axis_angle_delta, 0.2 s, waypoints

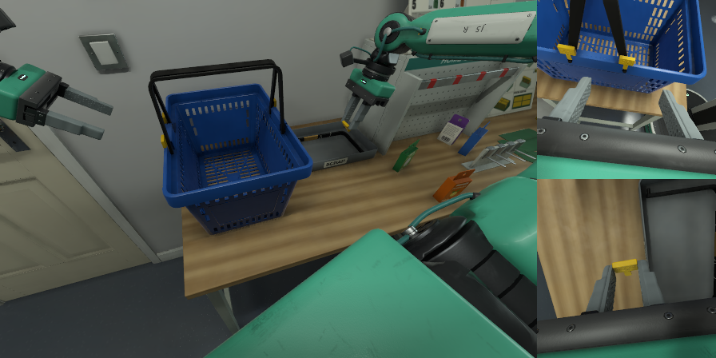R 434 -528 1063, 8 24 -97, 97 -26 1, 27. L 613 13 1161, -22 -74 -63, -96 28 1, 81. Camera 121 -47 1382, 58 -39 -72, -56 -83 0

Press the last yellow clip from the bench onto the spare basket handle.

right position: 1.6 1.8 2.0; rotation: 0.97 -0.24 -0.05 9.1; gripper: 0.0
left position: 0.0 0.0 0.0; rotation: -0.27 -0.77 -0.57 0.1
